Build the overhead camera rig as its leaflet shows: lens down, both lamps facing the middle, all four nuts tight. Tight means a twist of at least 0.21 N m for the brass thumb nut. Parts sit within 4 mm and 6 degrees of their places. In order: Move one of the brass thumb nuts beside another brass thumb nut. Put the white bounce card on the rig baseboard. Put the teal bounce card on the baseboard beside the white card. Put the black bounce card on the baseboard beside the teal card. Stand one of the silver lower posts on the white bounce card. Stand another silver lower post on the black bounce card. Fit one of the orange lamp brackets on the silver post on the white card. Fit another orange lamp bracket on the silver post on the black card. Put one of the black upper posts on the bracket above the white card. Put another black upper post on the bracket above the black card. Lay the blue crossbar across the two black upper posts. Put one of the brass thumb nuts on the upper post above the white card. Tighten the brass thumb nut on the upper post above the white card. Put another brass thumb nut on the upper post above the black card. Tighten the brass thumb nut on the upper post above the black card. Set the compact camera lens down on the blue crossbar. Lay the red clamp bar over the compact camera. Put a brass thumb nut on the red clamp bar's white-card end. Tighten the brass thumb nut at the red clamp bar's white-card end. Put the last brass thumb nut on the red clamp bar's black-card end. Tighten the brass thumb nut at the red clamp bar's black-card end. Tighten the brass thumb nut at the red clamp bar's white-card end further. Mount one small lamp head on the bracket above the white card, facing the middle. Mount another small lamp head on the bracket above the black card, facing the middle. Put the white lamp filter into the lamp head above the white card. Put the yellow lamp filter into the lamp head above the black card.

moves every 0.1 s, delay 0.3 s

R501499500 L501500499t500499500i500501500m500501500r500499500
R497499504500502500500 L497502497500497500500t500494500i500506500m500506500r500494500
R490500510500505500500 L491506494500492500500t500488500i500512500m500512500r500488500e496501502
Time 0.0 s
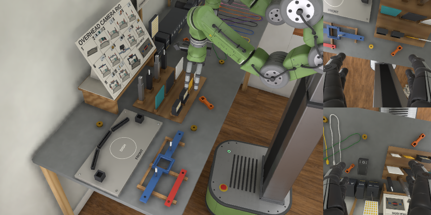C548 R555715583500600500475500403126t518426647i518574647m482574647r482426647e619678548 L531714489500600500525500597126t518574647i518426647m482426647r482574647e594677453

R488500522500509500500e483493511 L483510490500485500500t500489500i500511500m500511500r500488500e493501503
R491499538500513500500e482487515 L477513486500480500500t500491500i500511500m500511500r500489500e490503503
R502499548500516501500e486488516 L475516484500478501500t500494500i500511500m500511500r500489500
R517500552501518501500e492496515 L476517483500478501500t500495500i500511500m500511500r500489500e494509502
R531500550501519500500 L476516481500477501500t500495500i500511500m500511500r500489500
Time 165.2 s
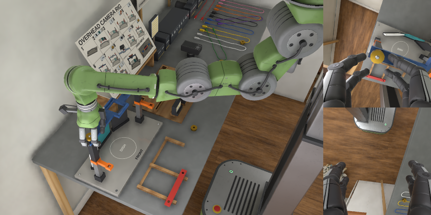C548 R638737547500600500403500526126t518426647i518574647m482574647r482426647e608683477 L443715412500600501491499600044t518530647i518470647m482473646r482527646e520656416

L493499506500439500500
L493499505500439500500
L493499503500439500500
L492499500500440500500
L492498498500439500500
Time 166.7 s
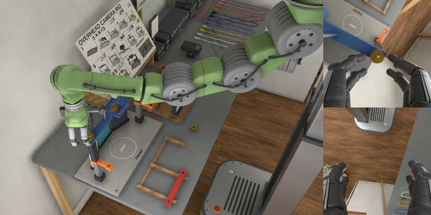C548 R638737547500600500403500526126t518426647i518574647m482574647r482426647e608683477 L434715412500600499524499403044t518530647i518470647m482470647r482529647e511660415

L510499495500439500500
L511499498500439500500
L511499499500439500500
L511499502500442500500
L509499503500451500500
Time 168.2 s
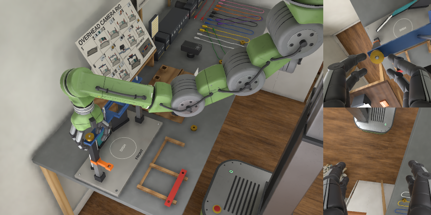C548 R638737547500600500403500526126t518426647i518574647m482574647r482426647e608683477 L441715409500600500579500562044t518530647i518470647m482470647r482529647e517669414

L503500502500489500500t500487500i500513500m500512500r500488500
L502500502500493500500t500487500i500513500m500512500r500488500
Li500503500m500512500r500488500
Lt500495497i500509496m500505497r500495497
L502500500t500491495i500518493m500509495r500491495
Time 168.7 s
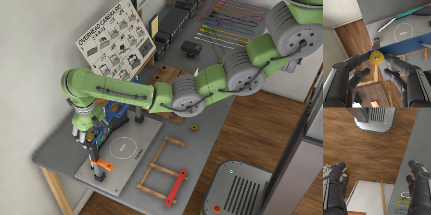C548 R638737547500600500403500526126t518426647i518574647m482574647r482426647e608683477 L442715410500600500567499574026t518520648i518478648m482481647r482519647e517669414

Lt500487494i500525490m500512493r500488493
L501499500500502500500t500488496i500519493m500507497r500493497
L500499498500513500500t500493497i500511496m500497501r500503501
L499499497500526500500t500494498i500509497m500494502r500506502
L496499496500541500500
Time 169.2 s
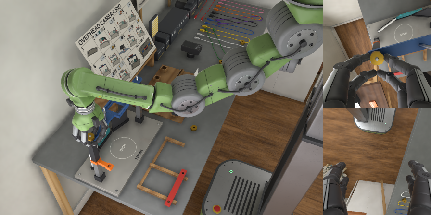C548 R638737547500600500403500526126t518426647i518574647m482574647r482426647e608683477 L441715410501600500568499574024t518519647i518480647m482493642r482506642e517669414

L494499497500552500500i500510497m500498501r500502501
L492498498500557501500t500491497i500512496m500502500r500498500
L492498500500558501500t500490496i500514495m500504498r500496498
L493498502500558500500t500488496i500516494m500506498r500494498
L493498504500559500500t500487495i500518493m500506497r500494497
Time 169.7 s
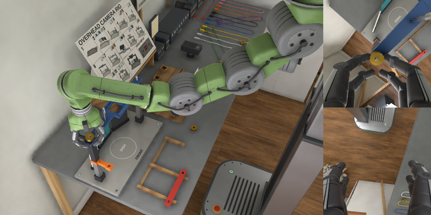C548 R638737547500600500403500526126t518426647i518574647m482574647r482426647e608683477 L439715408501600500598499518025t519520647i518479647m482488644r482511644e515667414

L494498506500558501500t500486494i500520492m500506497r500494497
L496498507500558501500t499486495m500505498
L497498508500558501500
L498498510500558500500
L500498510500558500500
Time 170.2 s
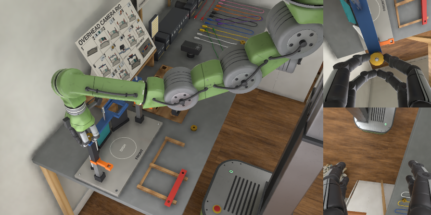C548 R638737547500600500403500526126t518426647i518574647m482574647r482426647e608683477 L435716410500600499556499417023t519519646i518480646m482494641r482506641e512661414

L502498510500558500500
L504498509500558500500
L507498509500558500500e505496504
L508498507500558500500
L509498506500559500500
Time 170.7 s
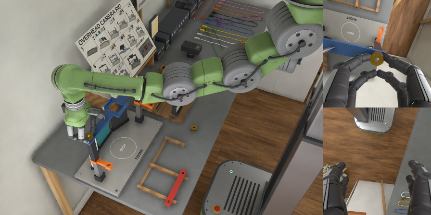C548 R638737547500600500403500526126t518426647i518574647m482574647r482426647e608683477 L435715415500600500456500410023t518519646i518480646m482494642r482506641e511659417

L510498505500559500500
L511498503500558500500
L511499501500558500500
L510499499500558500500
L510499497500558500500
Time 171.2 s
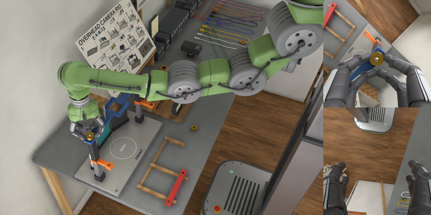C548 R638737547500600500403500526126t518426647i518574647m482574647r482426647e608683477 L438715417499600500401499483023t518519646i518480646m482494642r482506641e515659418

L509499496500558500500
L508499494500558500500
L506499492500559500500
L504499491499559500500
L503499492499557500500t500490497i500515495m500503499r500497499
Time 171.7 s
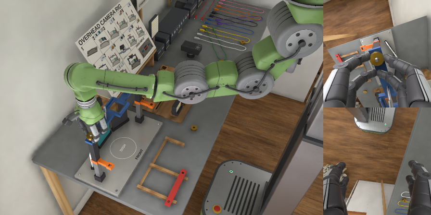C548 R638737547500600500403500526126t518426647i518574647m482574647r482426647e608683477 L442716416499600501436499577023t518519646i518480646m482494642r482506641e519658417

L501499493500548500500t500497499i500505499m500501500r500499500
L500499495500536500500t500501500i500499500m500499500r500501500
L500499497500520500500t500501500i500499500m500499500r500501500
Lt500502500i500499500m500498500r500502500
L502499501t500502500i500498500m500497500r500502500
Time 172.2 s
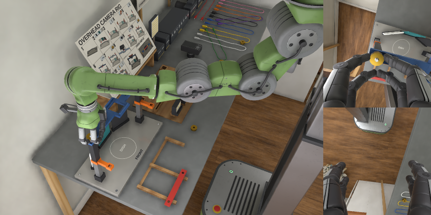C548 R638737547500600500403500526126t518426647i518574647m482574647r482426647e608683477 L442716411500600500531500595025t518520647i518479647m482493642r482507642e520654415

L502499501500498500500t500505499i500494499m500491501r500509501
L502498502500487500500t500509500i500491500m500483503r500517503
L502497504500472500500t500507500m500483504r500517504
L502497507500456500500i500497500m500488503r500513503
L501497509500446500500m500493502
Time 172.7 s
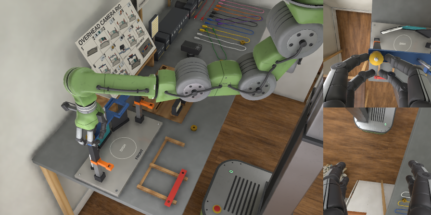C548 R638737547500600500403500526126t518426647i518574647m482574647r482426647e608683477 L443716411500600501534499594034t518524646i518475646m482487643r482513643e520654415

L499498510500441500500r500504501
L498498510500439500500
L496499508499439500500m500499500
L494499506500439500500
L492499504500440500500
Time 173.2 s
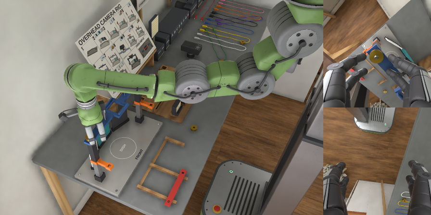C548 R638737547500600500403500526126t518426647i518574647m482574647r482426647e608683477 L442715415500600501440499580044t518530647i518470646m482471647r482529647e519658417

L492499502500440500500
L492498500500439500500
L493498498500439501500
L493498496500439501500
L495499494500439500500
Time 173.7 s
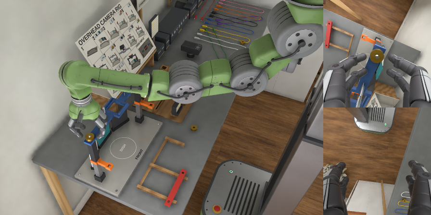C548 R638737547500600500403500526126t518426647i518574647m482574647r482426647e608683477 L438715417500600500401500484044t518530647i518470646m482470647r482529647e514659418

L496499493500440500500
L497499492500440500500
L498499491500439500500
L500498491500439500500
L503499491500439500500
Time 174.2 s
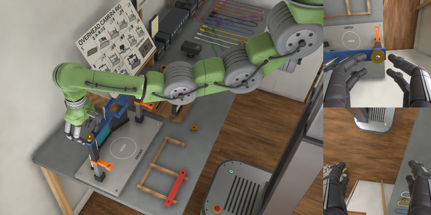C548 R638737547500600500403500526126t518426647i518574647m482574647r482426647e608683477 L435715415500600500459500409044t518530647i518470646m482470647r482529647e512659417

L505499492499439500500
L508499493499439500500
L509499495500441500500
L508499496500451500500
L507499497500463500500
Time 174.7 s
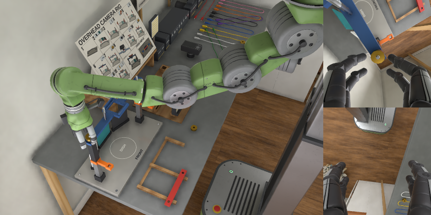C548 R638737547500600500403500526126t518426647i518574647m482574647r482426647e608683477 L435715410501600499571499430044t518530647i518470646m482470647r482529647e512661414

L505499499500479500500
hold
hold
hold
L501500500t500495500i500505500m500506500r500494500
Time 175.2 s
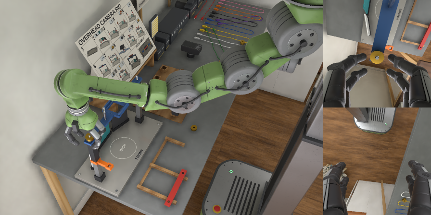C548 R638737547500600500403500526126t518426647i518574647m482574647r482426647e608683477 L437715408501600500598499479044t518530647i518470646m482470647r482529647e514664414

L502501500t500489500i500511500m500511500r500489500
Lt500488500i500512500m500512500r500488500
Lt500488500i500512500m500512500r500488500
Lt500496498i500505498m500505498r500495498
Lt500489495i500518493m500514494r500486494
Lt500481491i500529486m500523488r500477488
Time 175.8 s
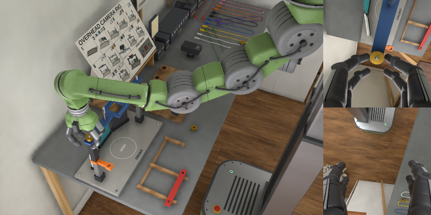C548 R638737547500600500403500526126t518426647i518574647m482574647r482426647e608683477 L438715408501600500598499478027t518521647i518478647m482479647r482521647e514664414

L501499500500501500500t500478490i500532484m500524487r500477487
L500499500500507501500t500476489i500533484m500518490r500482490
L499498501500514501500
L499498502500522500500
L498498503500527500500t500477490
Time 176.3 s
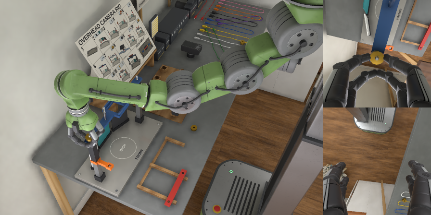C548 R638737547500600500403500526126t518426647i518574647m482574647r482426647e608683477 L437716408501600500597499477023t518519646i518480646m482495641r482505641e514664414

L497498503500530500500
L497498503500531500500
L499498504500531500500
L499498504500531501500
L500498505500531501500
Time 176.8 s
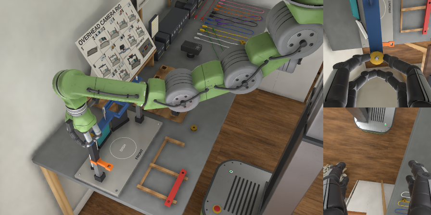C548 R638737547500600500403500526126t518426647i518574647m482574647r482426647e608683477 L436716409501600500578499437022t518518646i518480646m482495641r482505641e512662414

L500498505500530500500
L500498505500530500500
L499498506500531500500
L500498506500531500500
L501498506500531500500
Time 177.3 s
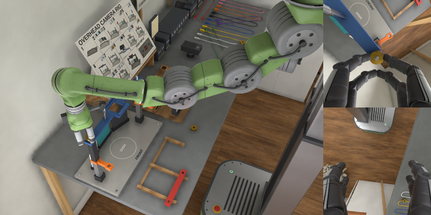C548 R638737547500600500403500526126t518426647i518574647m482574647r482426647e608683477 L435716411500600499538499407022t518518646i518480646m482495641r482505641e512661415

L503498505500531500500
L503498505500530500500
L503498505500530500500
L504498505500531500500
L505498505500531500500
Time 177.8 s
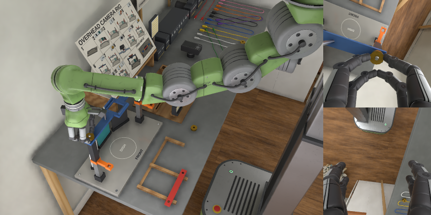C548 R638737547500600500403500526126t518426647i518574647m482574647r482426647e608683477 L434716414500600499477499403022t518518646i518480646m482495641r482505641e511659416

L505498505500531500500e503496502
L506498504500531500500
L506498503500531500500
L506498503500530500500
L506499503500531500500
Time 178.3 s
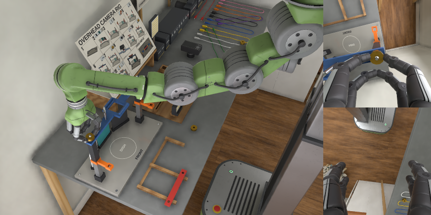C548 R638737547500600500403500526126t518426647i518574647m482574647r482426647e608683477 L436716416499600499429499430022t518518646i518480646m482495641r482505641e513659417

L506498503500531500500
L507498502500531500500
L507499501500531500500
L507499500500531500500
L506499500500531500500
